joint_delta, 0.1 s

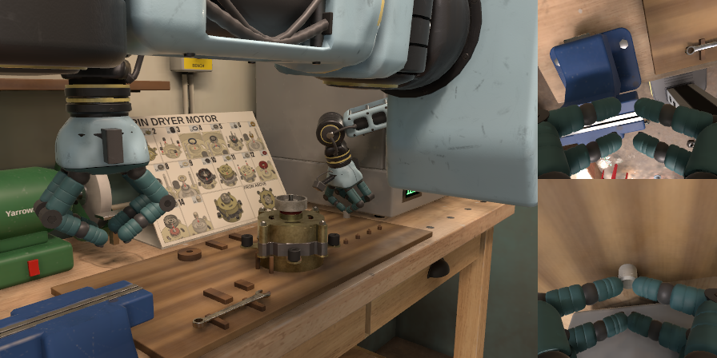R joints 76 57 -95 84 -112 86 -138, 493 -414 27, -7 -35 -94, 98 -19 0, 7, tips 19 -11 109, 19 12 109, -19 7 108, -19 -6 108. L joints 94 100 -91 140 -88 92 -65, 304 338 163, 0 0 -100, -25 -97 0, 10, tips 19 13 109, 19 -13 109, -19 -13 109, -19 13 109. Torso joints 765. Base. Camera -135 573 318, 67 -72 -18, -74 -68 0

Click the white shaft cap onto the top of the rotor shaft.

R504501502504502506500493t500504498i500495497m500498498r500502498 L500500500500500500500499t500500500i500500500m500501499r500499500 B500500500
